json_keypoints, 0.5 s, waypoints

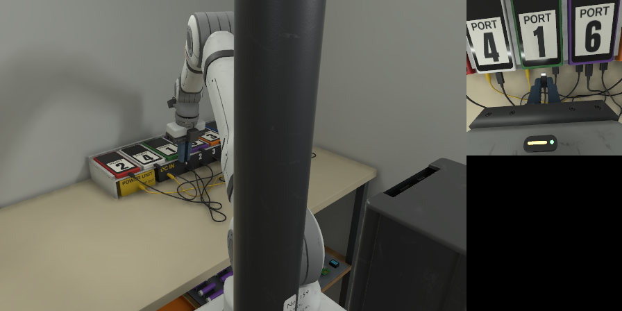R 702 -248 78, 17 2 -98, 5 -100 -1, 11. Base. Camera -245 320 600, 70 -57 -43, -63 -78 0
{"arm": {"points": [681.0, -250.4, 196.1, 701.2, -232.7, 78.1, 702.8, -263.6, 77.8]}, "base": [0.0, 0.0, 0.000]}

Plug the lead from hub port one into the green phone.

{"arm": {"points": [689.4, -249.6, 196.7, 709.9, -237.3, 78.7, 710.9, -257.3, 78.5]}, "base": [0.0, 0.0, -0.001]}
